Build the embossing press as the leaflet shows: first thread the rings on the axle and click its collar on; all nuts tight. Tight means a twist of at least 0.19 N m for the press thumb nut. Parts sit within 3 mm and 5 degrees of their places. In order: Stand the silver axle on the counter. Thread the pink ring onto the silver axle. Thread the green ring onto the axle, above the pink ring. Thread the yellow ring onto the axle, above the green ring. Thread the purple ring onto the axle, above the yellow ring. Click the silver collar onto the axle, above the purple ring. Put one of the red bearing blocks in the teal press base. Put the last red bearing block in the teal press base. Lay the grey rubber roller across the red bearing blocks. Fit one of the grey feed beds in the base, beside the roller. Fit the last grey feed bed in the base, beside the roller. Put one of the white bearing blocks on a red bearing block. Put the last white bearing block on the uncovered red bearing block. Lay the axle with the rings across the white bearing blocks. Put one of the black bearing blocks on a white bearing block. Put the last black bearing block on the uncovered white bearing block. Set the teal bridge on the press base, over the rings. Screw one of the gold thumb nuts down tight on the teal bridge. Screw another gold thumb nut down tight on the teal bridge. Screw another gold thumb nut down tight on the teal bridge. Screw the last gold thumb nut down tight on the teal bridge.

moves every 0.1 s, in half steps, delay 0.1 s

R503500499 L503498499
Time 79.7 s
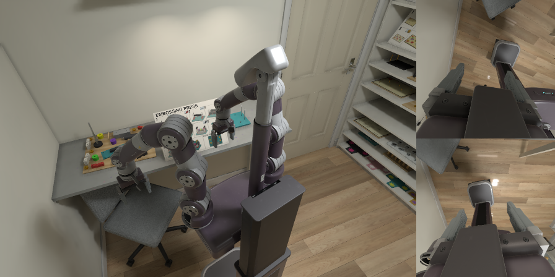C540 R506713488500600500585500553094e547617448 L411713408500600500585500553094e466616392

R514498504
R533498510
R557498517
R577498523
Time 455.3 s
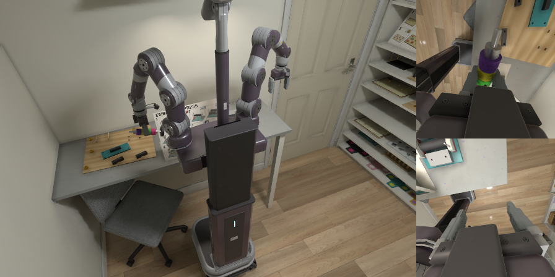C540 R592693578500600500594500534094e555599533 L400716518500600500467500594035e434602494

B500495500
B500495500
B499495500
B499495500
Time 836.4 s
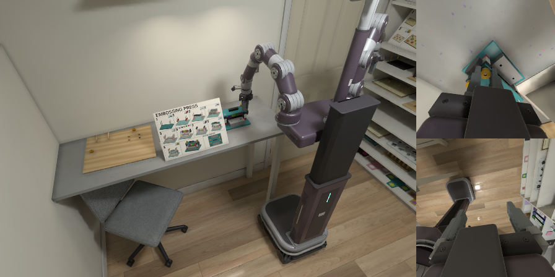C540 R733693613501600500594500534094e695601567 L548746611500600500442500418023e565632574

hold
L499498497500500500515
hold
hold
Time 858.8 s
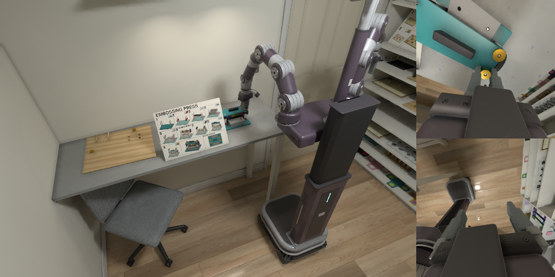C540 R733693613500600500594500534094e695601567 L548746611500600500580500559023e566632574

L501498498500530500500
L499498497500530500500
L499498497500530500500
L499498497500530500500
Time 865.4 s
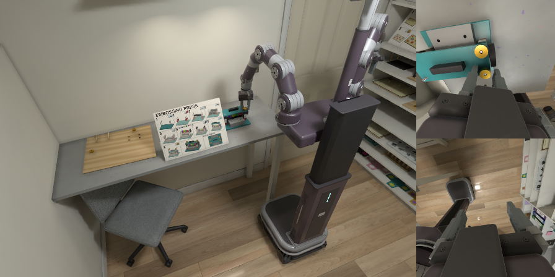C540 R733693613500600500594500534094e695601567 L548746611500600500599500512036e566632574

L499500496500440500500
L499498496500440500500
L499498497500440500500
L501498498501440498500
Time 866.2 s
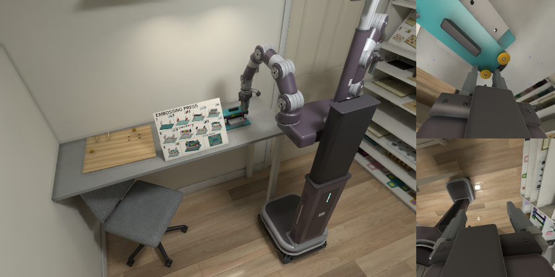C540 R733693613500600500594500534094e695601567 L548746611500600500559500581036e565632574

hold
L501500498
hold
L501498498
hold
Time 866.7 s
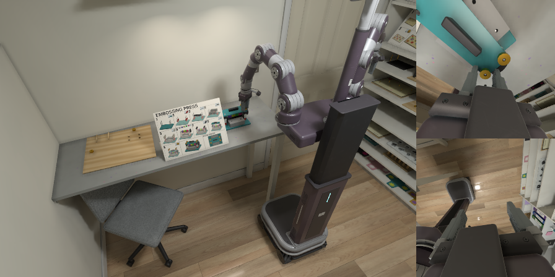C540 R733693613500600500594500534094e695601567 L548746611500600500559500581036e566632574

hold
L499498497500500500497
hold
L501498498500500500497
hold
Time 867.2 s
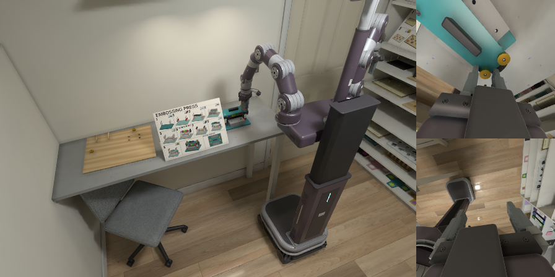C540 R733693613500600500594500534094e695601567 L548746611500600500559500581030e566632574

L501500498500500500497
hold
L499498497500500500497
hold
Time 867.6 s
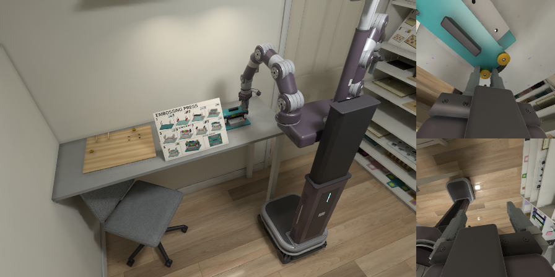C540 R733693613500600500594500534094e695601567 L548746611500600500559500581024e566632574

L501498498502500501497
hold
L501498498500500500497
L501498498500500500497
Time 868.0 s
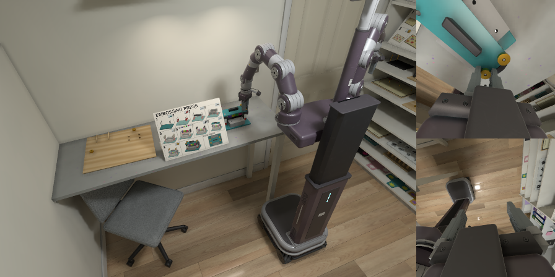C540 R733693613501600500594500534094e695601567 L548746611500600500558500581023e566632574

L501498498500500500497
L501498498500500500497
hold
L501498498500500500497
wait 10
L501498498500510500500
L501498498500540500500
L501498498500566500500
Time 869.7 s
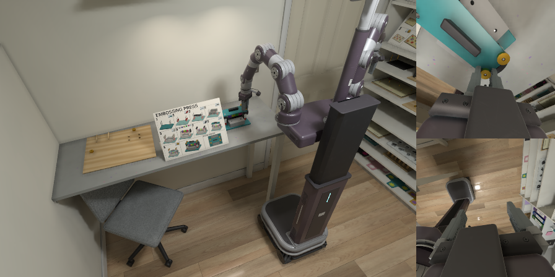C540 R733693613501600500594500534094e695601567 L548746611500600500569500572023e566632574

L501498498500576500500
L501498496500578500500
L501498496500578500500
L501498496500578500500
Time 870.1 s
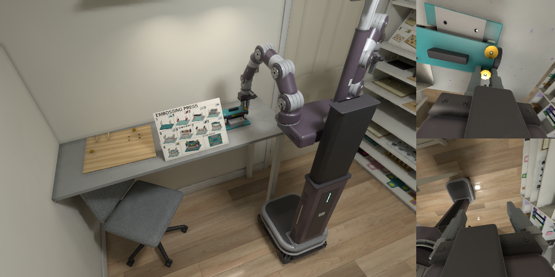C540 R733693613501600500594500534094e695601567 L548746611500600500598500521023e566632574

L501498496500578500500
L501498496500578500500
L501498496500578500500
L499498497500578500500
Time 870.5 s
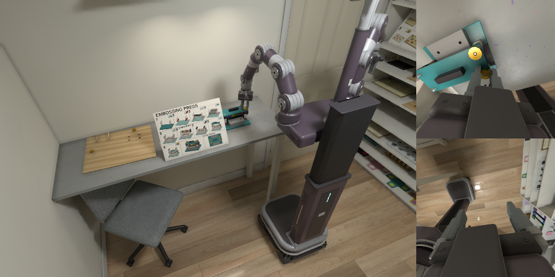C540 R733693613500600500594500534094e695601567 L548746611500600500593500463023e566632574

L499498497500576500500
L499498497500576500500
L499498497500578500500
L499498497500578500500
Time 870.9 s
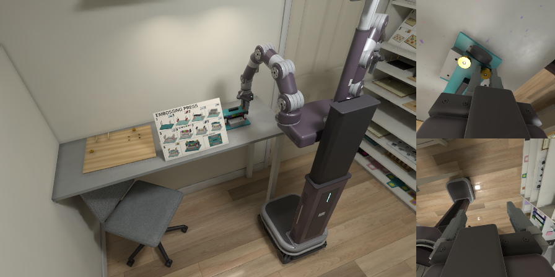C540 R733693613500600500594500534094e695601567 L548746611500600500556500417023e566632574

L499498497500578500500
L499498497500578500500
L499498497500578500500
L499498497500576500500
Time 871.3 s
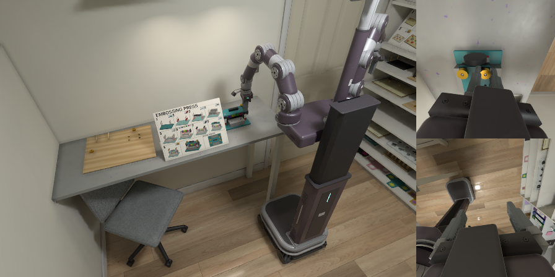C540 R733693613500600500594500534094e695601567 L548746611500600500499500400023e566633574

L499498497500576500500
L499498497500578500500
L499498497500568500500
L499498497502538501500
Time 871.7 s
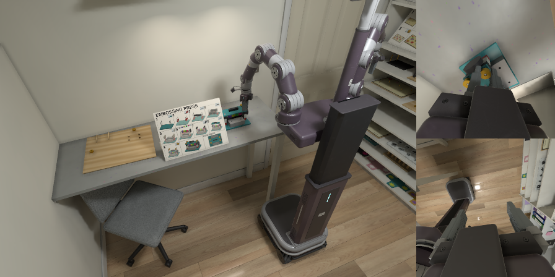C540 R733693613500600500594500534094e695601567 L548746611500600500446500416023e566633574

hold
hold
L499498497500500500513
hold
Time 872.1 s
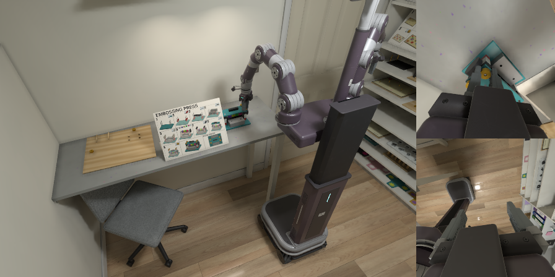C540 R733693613500600500594500534094e695601567 L548746611500600500442500419025e566632574

hold
hold
hold
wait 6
L501498498500492500500
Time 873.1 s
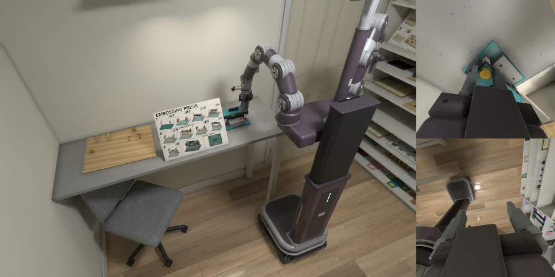C540 R733693613500600500594500534094e695601567 L548746611500600500442500419036e566632574

L501498498500470500500
L501500498500448500500
L499500497500440500500
L499498497500440500500
